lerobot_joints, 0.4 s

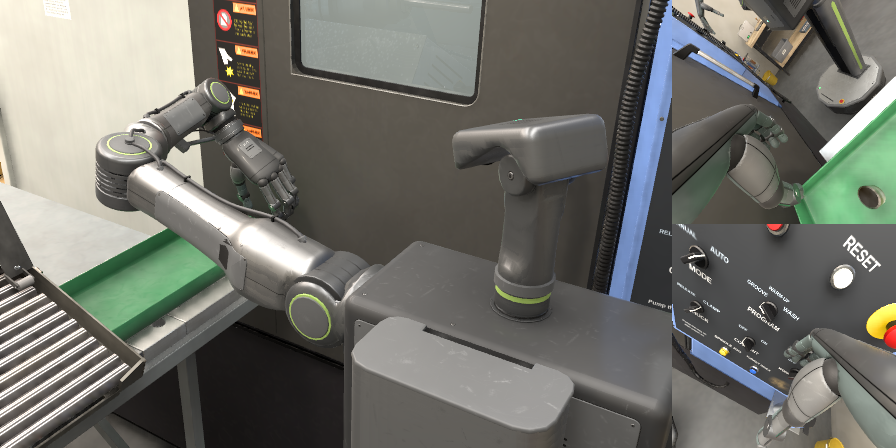R joints 48 127 135 121 -75 51, 337 -365 1290, 0 0 -100, 100 0 0, 114, tips 18 -13 147, 25 124 148, 5 125 149, -15 125 145, -33 123 122. L joints -1 101 77 138 -91 -113, 438 685 1065, 25 1 -97, 11 99 4, 72, tips 18 -11 148, 25 -100 150, 5 -100 149, -14 -101 144, -33 -103 130. Torso joints 671. Camera -669 -224 1754, 75 49 -45, 55 -84 0
{"right_j1.pos": 48.4, "right_j2.pos": 126.6, "right_j3.pos": 135.1, "right_j4.pos": 121.4, "right_j5.pos": -74.8, "right_j6.pos": 50.8, "right_grip.pos": 100, "right_thumb_x.pos": 17.7, "right_thumb_y.pos": -12.6, "right_thumb_z.pos": 147.0, "right_index_x.pos": 25.1, "right_index_y.pos": 124.1, "right_index_z.pos": 148.4, "right_middle_x.pos": 4.7, "right_middle_y.pos": 124.6, "right_middle_z.pos": 149.1, "right_ring_x.pos": -14.9, "right_ring_y.pos": 125.1, "right_ring_z.pos": 144.7, "right_little_x.pos": -33.4, "right_little_y.pos": 122.9, "right_little_z.pos": 122.4, "left_j1.pos": -0.9, "left_j2.pos": 101.1, "left_j3.pos": 76.7, "left_j4.pos": 138.0, "left_j5.pos": -91.4, "left_j6.pos": -113.5, "left_grip.pos": 63, "left_thumb_x.pos": 18.2, "left_thumb_y.pos": -10.9, "left_thumb_z.pos": 147.9, "left_index_x.pos": 25.3, "left_index_y.pos": -100.2, "left_index_z.pos": 149.6, "left_middle_x.pos": 4.9, "left_middle_y.pos": -100.4, "left_middle_z.pos": 148.9, "left_ring_x.pos": -14.5, "left_ring_y.pos": -101.3, "left_ring_z.pos": 144.4, "left_little_x.pos": -32.7, "left_little_y.pos": -103.4, "left_little_z.pos": 130.3, "t1.pos": 670.9}

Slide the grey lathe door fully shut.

{"right_j1.pos": 48.5, "right_j2.pos": 126.5, "right_j3.pos": 135.1, "right_j4.pos": 121.4, "right_j5.pos": -74.9, "right_j6.pos": 50.9, "right_grip.pos": 100, "right_thumb_x.pos": 17.7, "right_thumb_y.pos": -12.6, "right_thumb_z.pos": 147.0, "right_index_x.pos": 25.1, "right_index_y.pos": 124.1, "right_index_z.pos": 148.4, "right_middle_x.pos": 4.7, "right_middle_y.pos": 124.6, "right_middle_z.pos": 149.1, "right_ring_x.pos": -14.9, "right_ring_y.pos": 125.1, "right_ring_z.pos": 144.7, "right_little_x.pos": -33.4, "right_little_y.pos": 122.9, "right_little_z.pos": 122.4, "left_j1.pos": 12.9, "left_j2.pos": 99.1, "left_j3.pos": 82.5, "left_j4.pos": 132.8, "left_j5.pos": -100.8, "left_j6.pos": -102.7, "left_grip.pos": 63, "left_thumb_x.pos": 18.2, "left_thumb_y.pos": -10.8, "left_thumb_z.pos": 147.9, "left_index_x.pos": 25.3, "left_index_y.pos": -100.0, "left_index_z.pos": 149.5, "left_middle_x.pos": 4.9, "left_middle_y.pos": -100.6, "left_middle_z.pos": 148.9, "left_ring_x.pos": -14.5, "left_ring_y.pos": -101.5, "left_ring_z.pos": 144.4, "left_little_x.pos": -32.7, "left_little_y.pos": -103.4, "left_little_z.pos": 130.3, "t1.pos": 670.9}
